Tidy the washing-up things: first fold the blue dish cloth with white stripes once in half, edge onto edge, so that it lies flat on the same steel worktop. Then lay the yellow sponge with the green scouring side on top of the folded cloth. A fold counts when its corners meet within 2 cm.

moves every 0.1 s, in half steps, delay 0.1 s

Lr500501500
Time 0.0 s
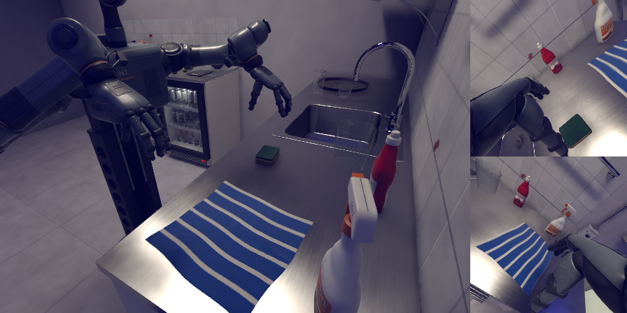C530 R449556371501600500586499449096t517487622i529606624m506607625r482607621e351558375 L526568446500600500414500550096t517513622i529394623m506393625r482393621e503537546

R506504495t500502500i500499500r500497500 L497502490t500499500i500501500r500503500
R514514484500504500500t500510503i500495502m500497501r501494500 L493506472500504500500t500490503i500505502m500503501r501506500
R524524472t500502501i500498501m500497500r500498500 L489510452t500498501i500502501m500503500r500502500
R532532466500504500500t500504501i500495501m500495500r500496500 L486514437500504500500t500496501i500505501m500505500r500504500
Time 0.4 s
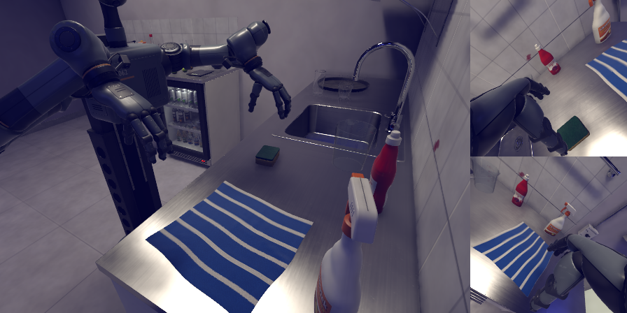C530 R451558369500600500585499448096t517492623i529603624m506606625r482602621e352557375 L525569442500600500414500552096t517508623i529397624m506394625r482397621e504537543

R537536461499504498500t500504500i499494500r500495500 L484518428499504498500t500496500i499506500r500505500
R537540459499506498500t500504500i500496500m500495500r500495500 L482518424499506498500t500496500i500504500m500505500
R538542460i500499499m500495500r500495500 L481522422i500501499m500505500r500505500
R538546460499504498500t500501500i500498499m500495500r500495500 L481524422497504499500i500502499m500505500r500505500
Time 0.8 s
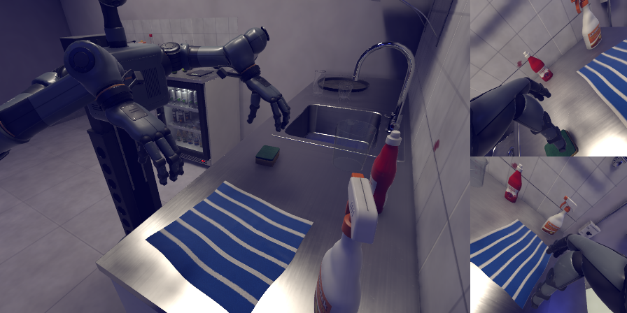C530 R459566360500600500584500445087t517495623i528597625m506600625r483598621e355557374 L522573426500600501416500555087t517505623i528403625m506400625r483402621e504538530

R537548461499504498500t500506500i500496500m500495500 L484528423497506499500t500493500i500504500m500505500r500505500
R535550462499504498500t500503500i500495500m500495500r500495500 L484528423t500497500i500505500m500505500r500505500
R534552465499504498500t500493498i500495500m500495500r500495500 L482532424499504498500t500507499i500505500m500505500r500505500
R532556466500506500500t500491499i500495500m500495500r500495500 L481536427499504498500i500505500m500505500r500505500e474518435
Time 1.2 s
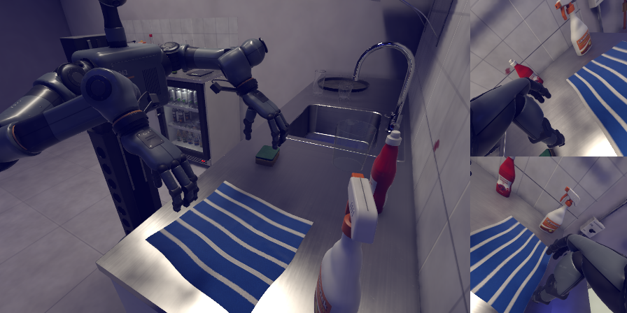C530 R467576352501600500582499443077t517500624i528593625m506594625r483592621e361560374 L518579409500600500418500557077t517500624i528407625m506406625r483408621e501540515

R529556469497506499500i500495500m500491500r500495500 L483542430497506499500i500505500m500505500r500505500
R529560472497504499500i500495500m500495500r500495500 L485546431i500505500m500505500r500505500
R526562476499504498500i500495500m500495500r500495500 L487550435497504499500i500505500m500509500r500505500
R522564478499504498500i500495500m500495500r500495500 L485554438497504499500i500505500m500505500r500505500
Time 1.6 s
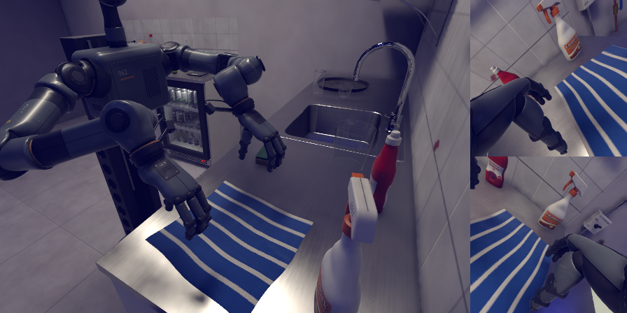C530 R474589345501600499580499440079t517491623i527587625m506587625r484586621e367565374 L515588394501600500420500560080t517509623i527413625m506412625r484414621e494543500

R517568480499504498500i500495500r500495500 L486562446499506498500i500505500m500505500r500505500
R512566485499504498500i500495500m500494500r500495500 L489568456499506498500i500505500m500506500r500505500
R508564489500506500500i500495500m500495500r500495500 L493568468497504499500i500505500m500505500r500505500
R506554495i499495500m500494500r500495500 L496560479497504499500i499505500m500506500r500505500
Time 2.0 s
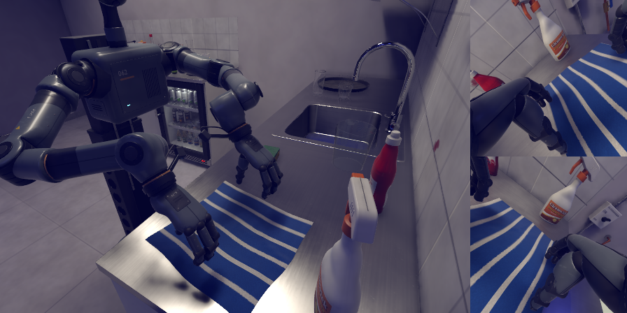C530 R477603341501600499578499437073t517491623i527581625m506581625r484580621e370571376 L512602383501600500423501563073t517509623i527419625m506420625r484420621e486547489

R504542498i499491500m500495500r500495500 L499550489i499509500m500505500r500505500
R500530500497502499500i500495500m500495500r500495500 L500538496i500505500m500505500r500505500
R500524500i500495500m500495500r500495500 L500528500i500505500m500505500r500505500
R500522500t500506502m500499500r500495500 L500522500t500493502m500502500r500504500
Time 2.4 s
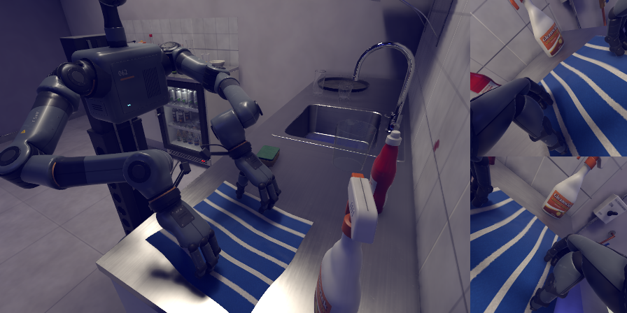C530 R478612341501600499577498436066t517491623i526573625m506574625r485574621e371574378 L512612381501600499423501564066t517509623i526427625m506426625r485426621e481551485

R498520501t500516503i499493499m500497499r501494500 L501518502t500482503i499508499m500503499
R498526501t501532503i499486497m500494498 L502516499t500496500i500502500m500502500
Rt502544500i498480494m500490497 L504516498t500494499
R501528497t503542498 Lt500493499
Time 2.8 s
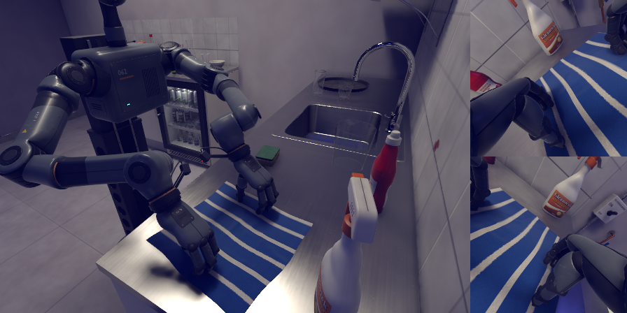C530 R478612341502600498576498436050t516500625i525563623m506569623r486568621e371575379 L511614382501600499424502564055t517502624i525432624m506429624r485429621e480552485

Rt503534495i499491496m500494498r500498500 Lt500490500
R501532493500500500500t503526493i500494499m500493499r500496500 Lt500487500
Rt501497499i502518506m500507503r500503500 Lt500486500
Rt500487501i502520506 Lt500486500
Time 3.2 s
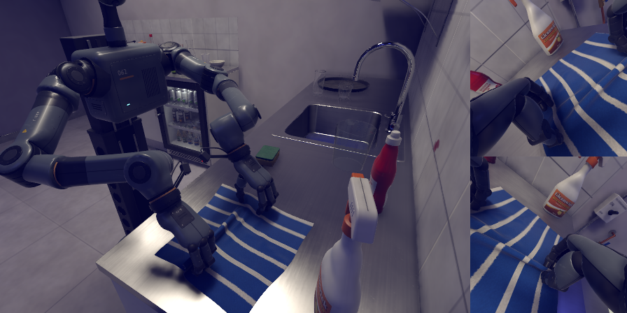C530 R478612341501600499577498436003t517536621i524551619m506560621r486565621e371575379 L511614381501600499423502564049t516496623i526431625m506430624r485429621e480552485

Rt500484502i502520505 Lt501485500
R501526497t499484502i501511502m500505501 Lt501485500
Rt499485502i501509501 Lt502483499i499509499m500505499r501506500
R504506494501500502500t499487502i501508501m500502501 L504506496500500500500t503472494i499518495m500510497r501509500
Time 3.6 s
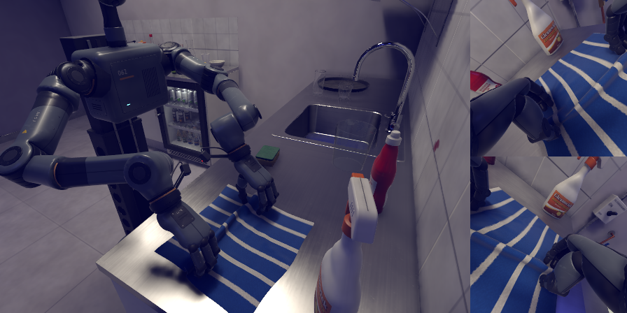C530 R478612341503600498577497436026t517527622i525568624m506570624r485570621e371576379 L511614381501600499423501564037t516484624i526430625m506430625r485429621e480552484

Rt499488502 Lt504464488i498524492m500514495r501510500
Ri500502501 L504504494500500500500t503470489i498519493m500513497r501509500
R496508502500500500500i500497500m500499500 Li499512496m500510498r501507500
Rt500498501i500495500 Lt503483493i499514495m500507499r501506500
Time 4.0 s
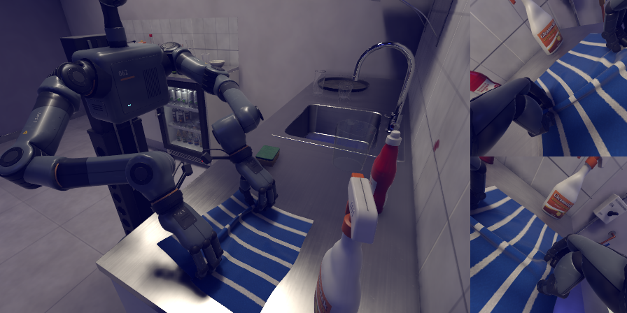C530 R479612340502600499577498436040t517517624i526575625m506571625r485570621e372575378 L512614381500600499423501564000t517459618i524446621m506445621r486441621e480552484

Rt500500501 Lt502488496i499513496m500505500r501506500
Rt500501501 L502502499t502493498i499511497r500505500
Rt500502501 Lt501498500i499508498m500503501r500505500
Rt500504500 Lt501500501i499507499r500505500
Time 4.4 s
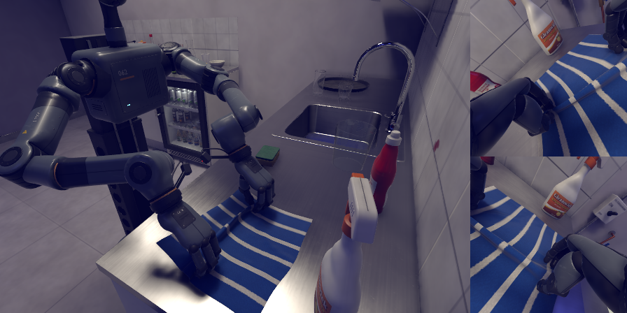C530 R479612340502600499577497436036t517517624i526570625m506570625r485570621e371575378 L512614381501600499424501564000t517460620i524447623m506447622r487448621e480552484

Rt500504500 Lt501502502i500505500m500502501
Rt500505499 Lt500503502
Rt500506499
Rt500506499 Lt500501501i500503500
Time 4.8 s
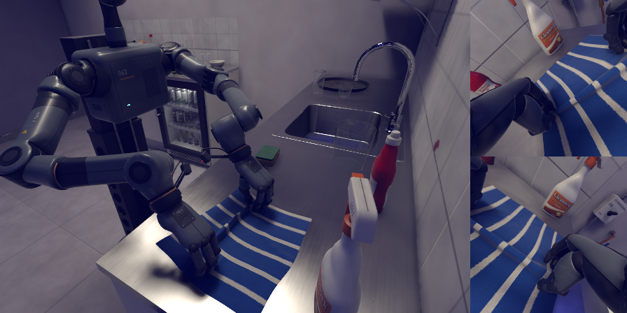C530 R479612341502600499577498436034t516520624i526570625m506570625r485570621e371575379 L512614381501600499424501564000t517465622i524449624m506449624r487452621e480552484

R501510497t500505499 Lt500501501
Li500501500m500501501
hold
Rt501503500 Li500502499m500502500
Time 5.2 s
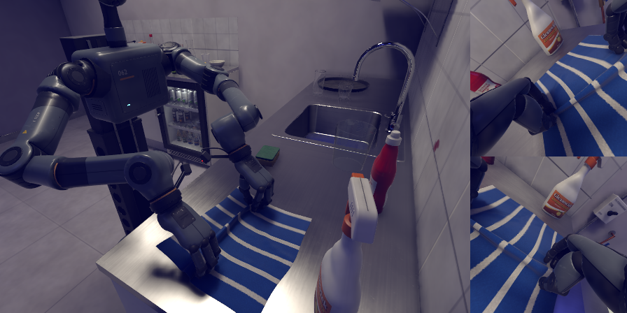C530 R479612340502600499577497436030t516524623i526570625m506570625r485570621e371575379 L512614381501600499423501564000t516466623i524451624m506449624r487452621e480552484

Rt501502500 Lm500502500
R499512498t501497500i500505500m500504500r500505500 L500506500i500499500m500500501r500499500
R499520498t501494500m500505500 L499508498499500498500t501504500i501488503m500491501r499492500
R499528498501500502500t501495500m500504499 L502510499t501509500i502480501m500485500r498481501
R500532500t501492501i500504500m500504500r500503500 Lt501511500i502477501m500481500r498480500
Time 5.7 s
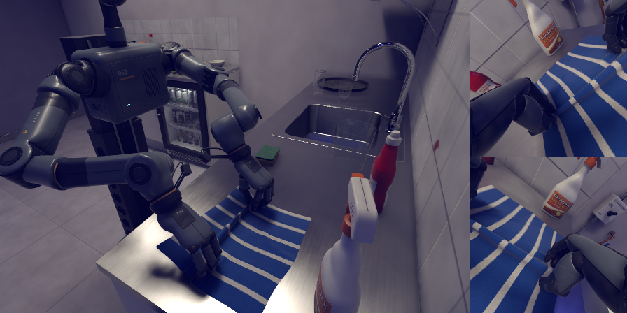C530 R479612340503600498577497436034t517524623i526574625m506574625r485574621e371575379 L512614381502600499423502564002t516467623i524449625m506448624r487448621e480552485

R499534503t501490501i500505500m500504500r500503500 L503512501t500511501i502480499m500486500r499486500
R499534507501496502500t501488501i501506499r500503500 L502512504500496500500t500506500i502484498m500490500r499491499
R498534514503494501500t502486501i501506499m500503500r500503500 L500512513502494499500t500505500i501490498
R498532523504494503500t502484502i501506500m500503500 L498512523503494501500t499506501i500498500
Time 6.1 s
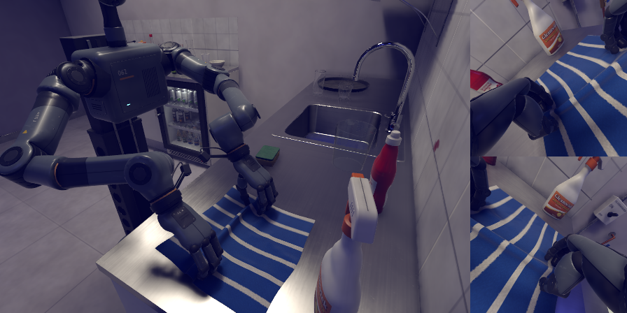C530 R479612341503600498578496437038t515523622i526578624m506578624r485577621e372575379 L511614382502600498422503563030t518475623i526426624m506430625r485430621e481552486

R497532530502496504500t503481501i500503500m500504500r500503500 L495510530501494502500t499507501i500502501
R499532534501496502500t503481501i500500501m500504500 L495510534500494500500t499504501i500498501r500501500
R498534537503494501500t504480501i500500501m500504500r500503500 L495512538502494499500i500497500
R497532535503494501500t505482501m500503500 L495512538502494499500t499503501i500498500m500499500r500499500
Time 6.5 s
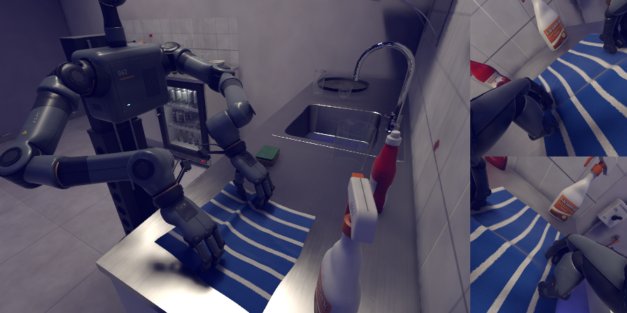C530 R479612346502600498580497440051t515514622i527582625m506582624r484580621e371576379 L509614389502600498420503560034t518477623i526424625m506428624r485428621e487553492

R497534535501494502500t506484501i500502500m500504501r500503500 L495512538503494501500t499507501i500499500m500495500r500495500
R497534535500494500500t505486500m500501500 L495512538503494501500t499508501m500494500r499494500
R497534538502494499500t505487499i501507499m500501500r500503500 L494512537t499510500i500499500m500495500r499494500
R496534536500496500500t505491499 L493512539500496500500t499513500i500497500m500495500r500495500
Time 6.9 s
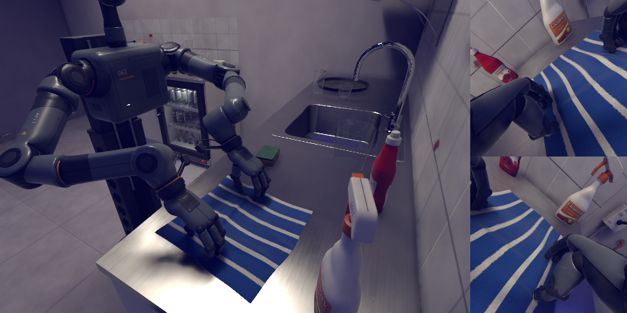C530 R479612353502600499583498444064t516503624i527582625m506584624r484583621e369577379 L507614397502600498417502556039t518478623i526423624m506423625r485424621e492553499

R497534535500496500500t505494500i501507500m500503501r500503500 L492512538500494500500t499512500m500497500
R498532537500494500500t502501500i500498500m500500501r500498500 L494512537502494499500t499514500i500495500m500495500r500495500
R498532537502494499500t502502501 L496512536503494501500t499511500i500497500m500497500r500497500
R498532532502496499500t501503500i500498500m500502500r500499500 L495512534503494501500t498513500i501494500m500494500r499494500
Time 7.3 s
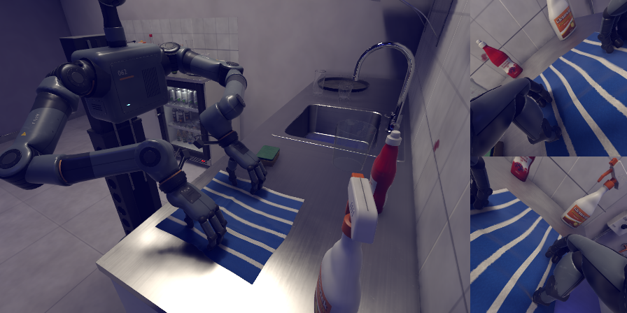C530 R479612360502600498585498448067t516500623i527584624m506583624r484584621e368578380 L505614405502600498415502553054t517489623i527419624m506418625r484418621e496553506

R499532525502496499500t502503500i500504500m500505500r500504500 L497510529502494499500i500497500m500496500r500497500e508508525
R499532521502494499500t502503500i501506500m500506500r499506500 L497510521502494499500t499511499i501494500m500493500r499494500
R499532516t504503501i501506501m500506501 L500510513
R498532510t505502501i500504500m500506501
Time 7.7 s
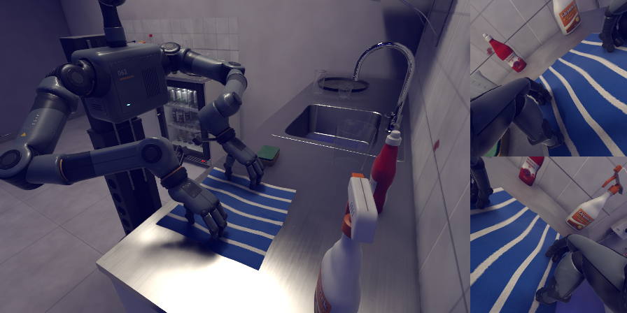C530 R479612364502600499587498451066t512504623i527587624m506586624r484588621e367578380 L503614410501600499413502549069t517499623i527413625m506413624r484413621e497554510

Rt507501501i500503500 Lt498503500m500496500
Rt508500501m500505501 Li500501500m500499500r500501500
Rt509499501i500501500 Lt500492501i500505500m500502500r501507500
R500532504502500499500t510499501i500499500 Lt501485501i499508500m500505500
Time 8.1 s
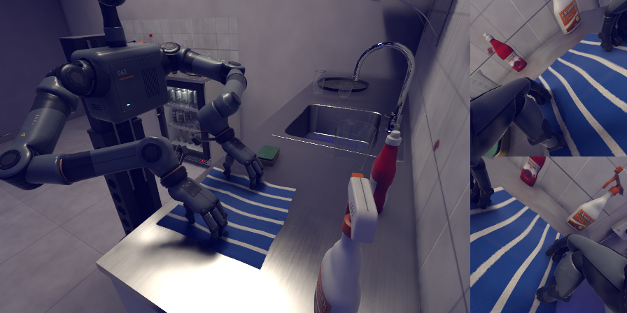C530 R479612365502600499587498451067t512506623i528590625m506588624r484589621e367578381 L503614411502600499413502549074t517502623i527412624m506411624r484411621e498554511

Rt510499501m500505501 Lt501480501i499509500m500506500
Rt510499501 Li499507500m500506500r500504500
Rt509498501i500499500 Lt501490500m500505500r500505500
R501534502t509497501 L508512498499498498500i500503500m500504500r501507500
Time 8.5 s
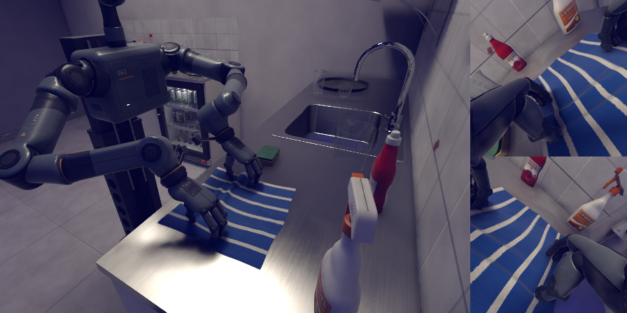C530 R479612365502600499588498452067t516506623i527590625m506589625r484589621e367578380 L503614411501600499413501549051t517488624i526421625m506418624r484419621e498554511

Lt500506499i501493500m500496500r499494500
Lt500511499i501489500m500491500r499489500
Lt500513499
Rt508497500 Lt500512500
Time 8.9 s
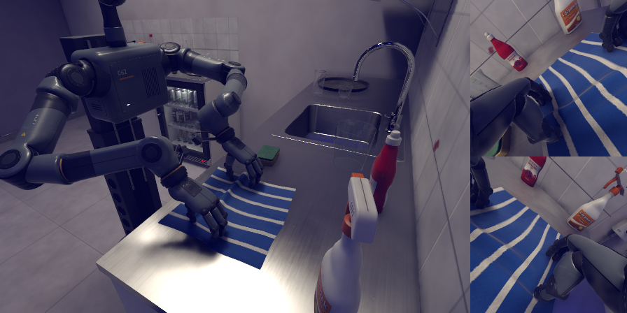C530 R479612365502600499588498452067t517505624i527589625m506589625r484589621e367578380 L503614411501600499413502548060t517491623i527414625m506414624r484414621e498554511

hold
Rt507497500 Lt500505500
Rm500504500
Rt506496500 Lt501500500
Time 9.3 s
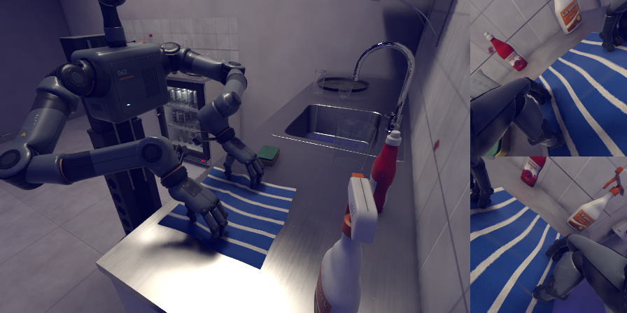C530 R479612365502600499588498452067t518505624i527589625m506589624r484589621e367578380 L504614411502600499413502548073t516501623i527412625m506411624r484411621e498554511

Rt505496500 Lt501499500
R500520504 L504500498t501498500
R500496504t504498500i500499500m500503500 L504484498i500501500m500500501r500501500
R501476502t499501500m500500501r501494500 L505466497t500493500i500503500m500504500r500504500
R502458499499500498500t497516499i499491500m500495500 L504456498t500496500i500501500m500501500r500505500
R508448494499498498500t497531496i499484499m500489499 L507450496500498500500t500486500i499507500m500504499r501506500
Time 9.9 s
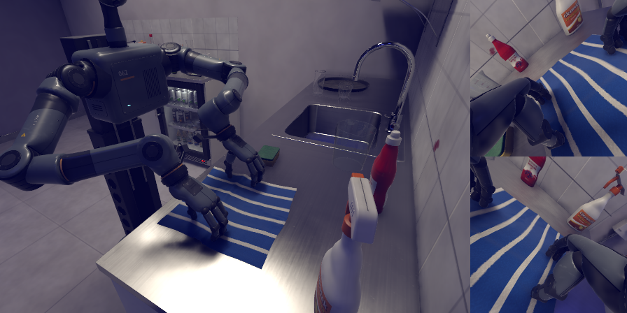C530 R479610365501600500587499452070t522504624i527588625m506591625r484588621e367577380 L504611411502600499412502548069t517498623i527412625m506412625r484412621e498552511

R518442487t501539492i498478498m500486498r500497500 L517442494t500496500i500503500m500502500r500502500
R535440476500498500500t498495500i500499500m500498500r500496500 L537440488500498500500t500494500i499505500m500505500r500505500
R548448467t498486503i500503501m500497501r500495500 L552446483t500495500i500505500m500505500r500505500
R559458461500498500500t498484504i500504501m500497501r500495500 L563454479500498500500m500510500
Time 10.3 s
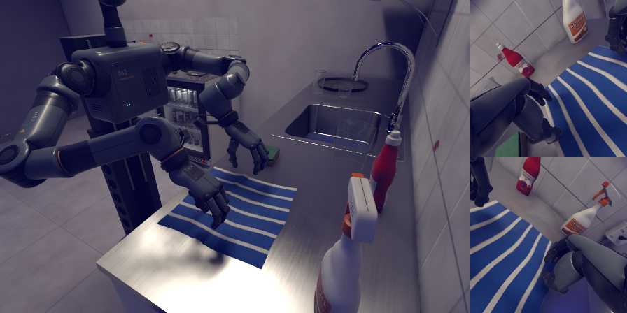C530 R483598362502600500588498453022t519536620i526570624m506579623r484582621e373573378 L508599410502600499412502547056t517490623i527417625m506416624r484417621e499546511

R563466457i500498500r500495500e566472493 L569462476500498500500t500495500i499505500m500505500r500505500
R560476459499496498500t500505500i500495500m500495500r500495500 L567472477500498500500t500492500i500505500m500508500r500505500
R553484460i500495500m500495500r500495500 L561480478499498498500t500497500i500505500r500505500
R545492469m500495500r500495500 L549490482499498498500t500497500i500505500r500505500
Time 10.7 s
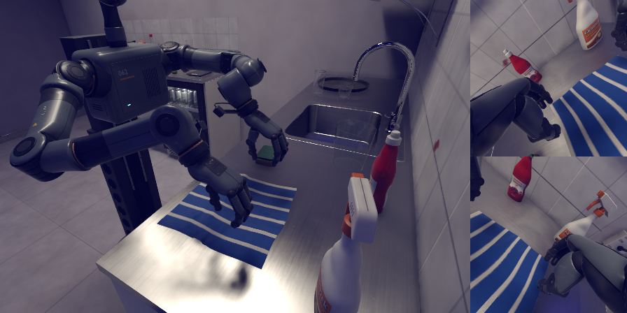C530 R496591354502600500589498454038t517520624i526574625m506576624r485576621e387568376 L522590405501600499411501546043t517483623i526423625m506424624r485424621e498542506

R537494475i500499500m500499500r500496500 L539492485t500497500i500505500m500504500r500504500
R521498485t501509498i500495499m500498499 L525496492r500503500
R508498494t500499500i500499500m500499500 L510498497t500497500
Rt500505499i500497500m500498500 Lt500494499i500504499e500506500
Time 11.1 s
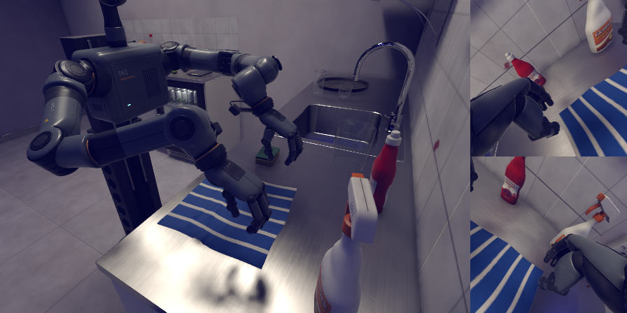C530 R504589348502600500589498455030t517525623i526570624m506572624r485571621e396565377 L531588402501600499411502545033t517479623i526429625m506429624r485429621e496540502

Rt499496501i500502501 Lt501486497i499508498m500504499
Lt499500500i500501500m500500501
Ri500502500 Li500497501
R505514497 L506514499t499507502m500498501
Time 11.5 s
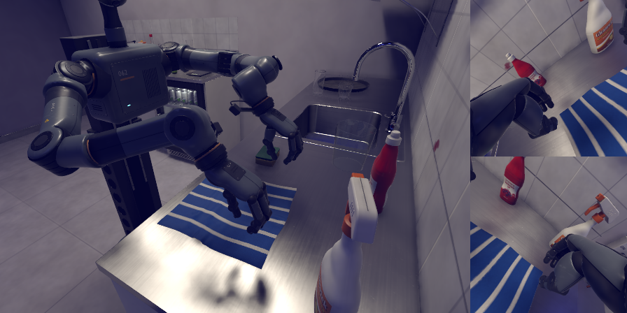C530 R504589348502600500589498455028t517525623i526569625m506570624r485570621e396565377 L531588402502600499411502545019t518470622i525435623m506432624r485430621e496541502

R514532493 L514534493
R520552490 L521558487
R521568489 L523574484
R516574492 L519578488
